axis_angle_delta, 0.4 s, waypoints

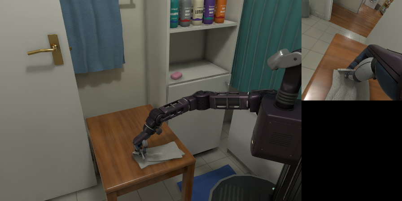R 591 133 562, -18 21 -96, 85 52 -4, 0, tips 12 29 105, 14 42 105, 5 37 53, -9 36 47, -18 35 43. Camera 239 829 1299, 34 -80 -49, -92 -38 -2

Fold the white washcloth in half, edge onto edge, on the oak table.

position: -0.3 0.1 -0.1; rotation: 0.81 0.32 0.49 2.5; thumb: 0.3 1.5 -0.5; index: 0.3 -1.5 -0.7; middle: 0.0 0.0 0.0; ring: 0.0 0.0 0.0; little: 0.1 -0.2 0.1
